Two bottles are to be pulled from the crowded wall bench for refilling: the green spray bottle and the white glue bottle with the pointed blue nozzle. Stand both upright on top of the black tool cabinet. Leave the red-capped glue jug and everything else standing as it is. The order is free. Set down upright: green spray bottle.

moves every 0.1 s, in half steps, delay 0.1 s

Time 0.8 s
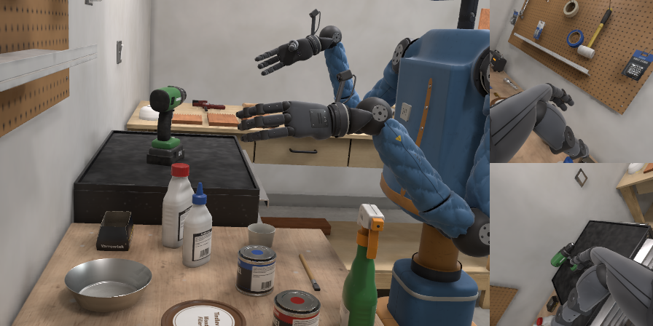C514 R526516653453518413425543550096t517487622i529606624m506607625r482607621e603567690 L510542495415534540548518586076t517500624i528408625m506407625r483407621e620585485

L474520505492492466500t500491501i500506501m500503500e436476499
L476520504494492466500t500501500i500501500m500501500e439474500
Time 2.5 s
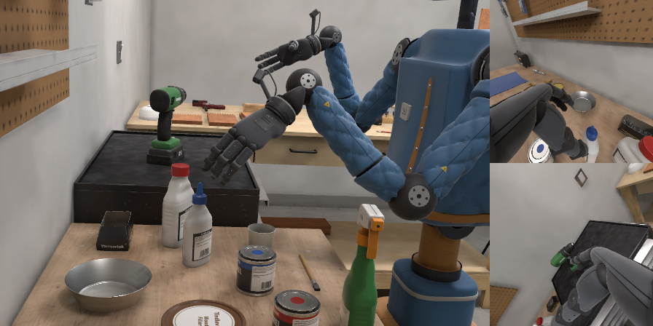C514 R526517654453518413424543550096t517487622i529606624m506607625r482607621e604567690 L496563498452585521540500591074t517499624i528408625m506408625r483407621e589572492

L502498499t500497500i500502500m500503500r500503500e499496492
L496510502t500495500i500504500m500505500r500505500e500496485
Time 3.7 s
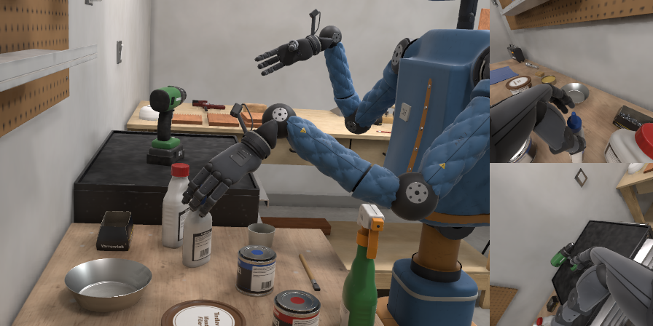C514 R526517654453518413425543550096t517487622i529606624m506607625r482607621e604567690 L485583502452585521540500591059t517491624i527415625m506415625r484415621e588571490

hold
hold
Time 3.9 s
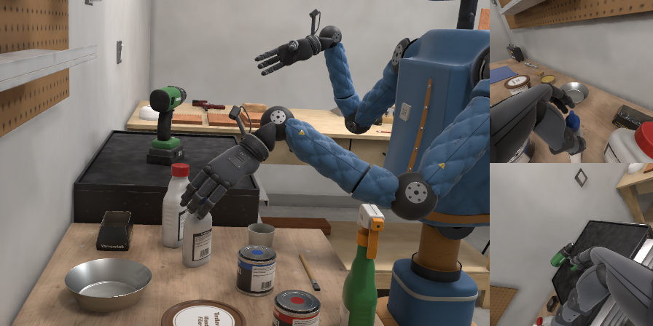C514 R526516654453518413424543550096t517487622i529606624m506607625r482607621e604567690 L485583503451585521540500591059t517491624i527415625m506415625r484415621e588571490

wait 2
L504496498
L506494498
hold
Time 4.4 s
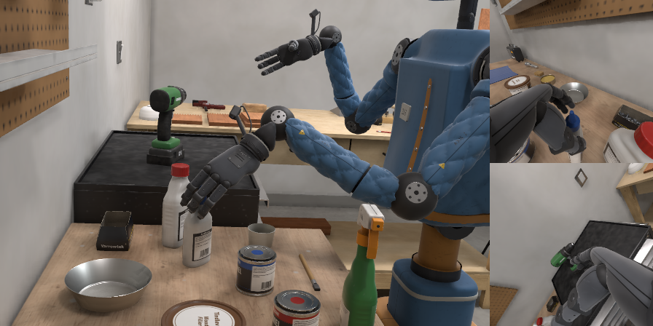C514 R526517654453518413424543550096t517487622i529606624m506607625r482607621e604567690 L485583503451585521540500591059t517491624i527415625m506415625r484415621e588571490

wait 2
Lt500495500i500504500m500505500r500505500
hold
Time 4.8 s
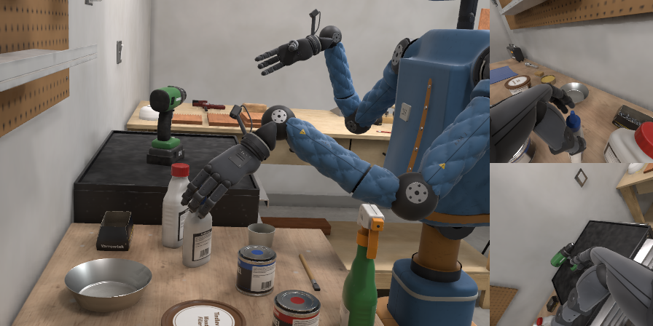C514 R526516654453518413424543550096t517487622i529606624m506607625r482607621e604567690 L485583502451585521540500591059t517491624i527415625m506415625r484415621e588571490

Li500504500m500505500r500505500
Lt500496500i500505500m500505500r500505500
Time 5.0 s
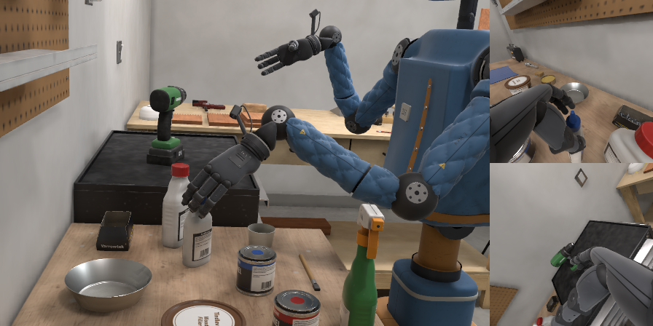C514 R526517654453518413424543550096t517487622i529606624m506607625r482607621e604567690 L485583502451585521540500591053t517488624i527418625m506419625r484418621e588571490

Lt500496500i500505500m500505500r500505500
Li500505500m500505500r500505500
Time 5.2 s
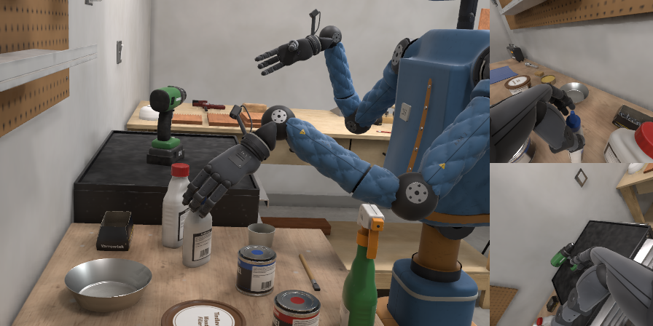C514 R526516654453518413424543550096t517487622i529606624m506607625r482607621e604567690 L485583502451585521540500591049t517486624i527420625m506421625r484420621e588571490

Lt500496500i499505500m500505500r500505500
Lt500496500i499506500m500505500r500505500
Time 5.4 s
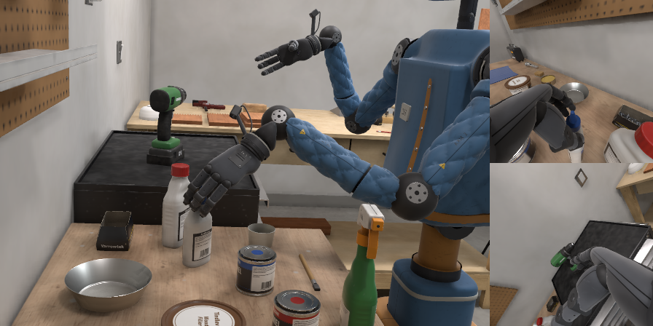C514 R526516654453518413424543550096t517487622i529606624m506607625r482607621e604567690 L485583502451585521540500591044t517484624i526423625m506425625r485424621e588571490

Lt500496500i499506500m500505500r500505500
Lt500496500i499506500m500505500r500505500
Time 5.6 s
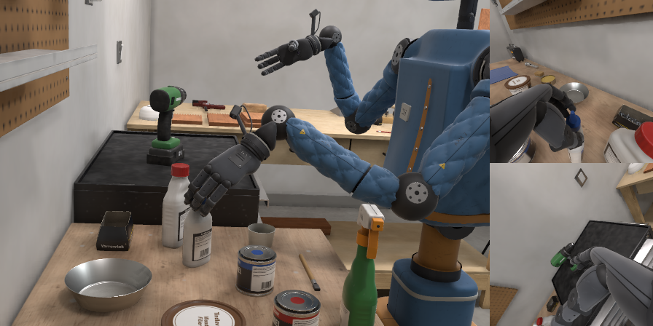C514 R526516654453518413424543550096t517487622i529606624m506607625r482607621e604567690 L485583502451585521540500591038t517482624i526426625m506428625r485427621e588571490

Lt500496500i499506500m500505500r500505500
Lt500495500i499506500m500505500r500505500
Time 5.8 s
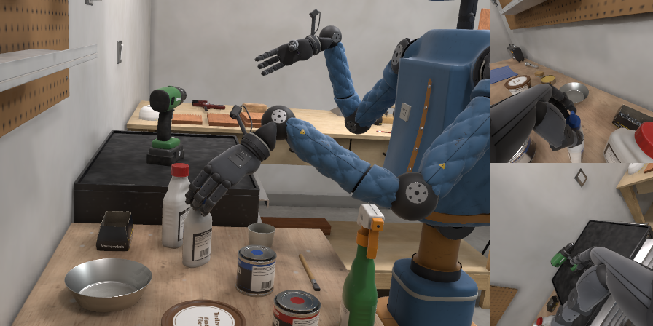C514 R526517654453518413424543550096t517487622i529606624m506607625r482607621e604567690 L485583502451585521540500591033t517480624i526430625m506431625r485430621e588571490

Lt500495500i499506500m500505500r500505500
Lt500495500i499507500m500505500r500505500
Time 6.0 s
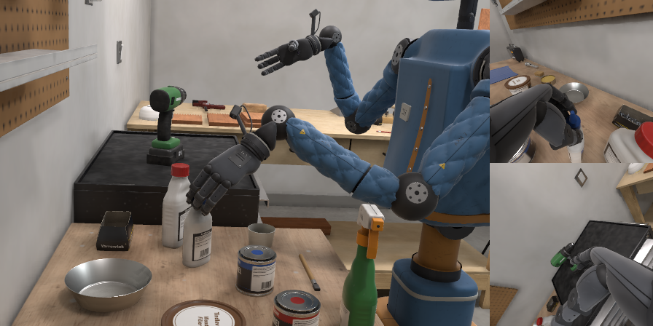C514 R526517654453518413424543550096t517487622i529606624m506607625r482607621e604567690 L485583502451585521540500591027t517477624i525434625m506434625r486433621e588571490

Lt500498499i500502499m500501499r501506500
Lt501485496i499508497m500504498r501506500
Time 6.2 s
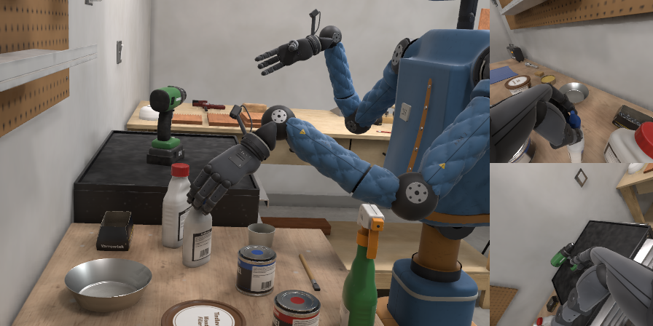C514 R526516654453518413424543550096t517487622i529606624m506607625r482607621e604567690 L485583502451585521540500592024t517477624i525436626m506435625r486436621e588571490

Lt502472491i499514494m500507497
Lt503466487i498519492m500510496
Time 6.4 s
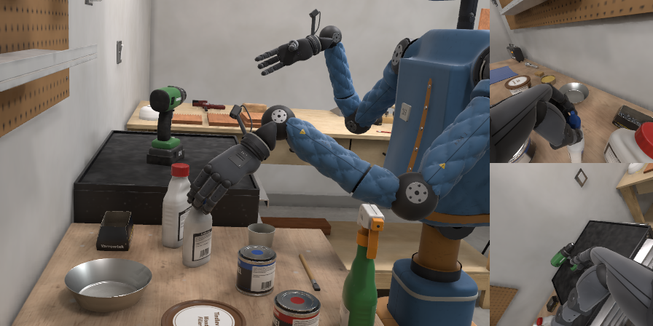C514 R526516654453518413424543550096t517487622i529606624m506607625r482607621e604567690 L485583502451585521540500592024t517477624i525436625m506436625r486439621e588571490

hold
Li498520493m500511496r500501500
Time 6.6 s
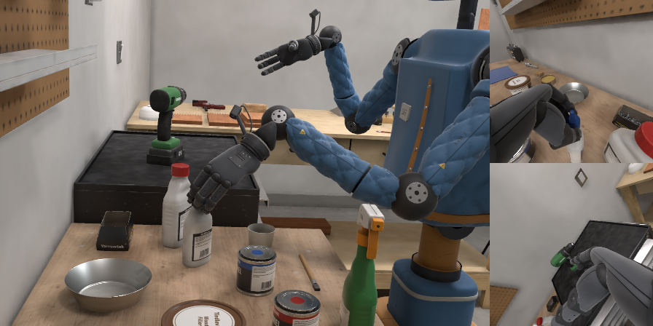C514 R526517654453518413424543550096t517487622i529606624m506607625r482607621e604567690 L485583502452585521540500591021t516474623i525437625m506435625r486442621e588571490

Lt505468488
hold
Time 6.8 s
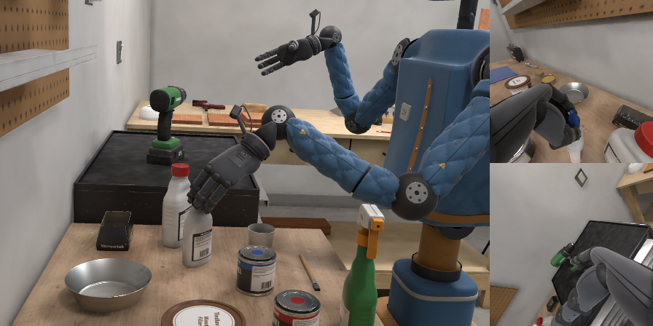C514 R526516654453518413424543550096t517487622i529606624m506607625r482607621e604567690 L485583503452585521540500591021t516473623i525436625m506435625r486442621e588571490

hold
L502488499
L505474502
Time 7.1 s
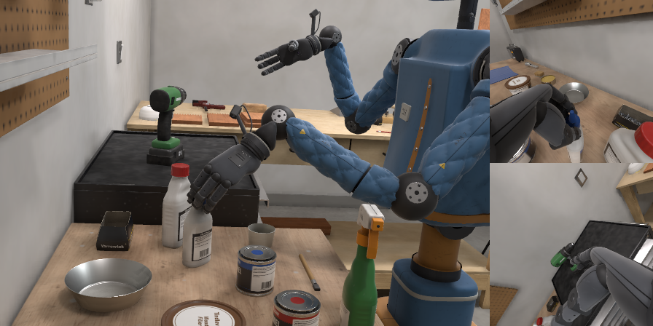C514 R526517654453518413424543550096t517487622i529606624m506607625r482607621e604567690 L485583502452585521540500592021t516473623i525436625m506435625r486443621e588571490

L507452506
L508434509
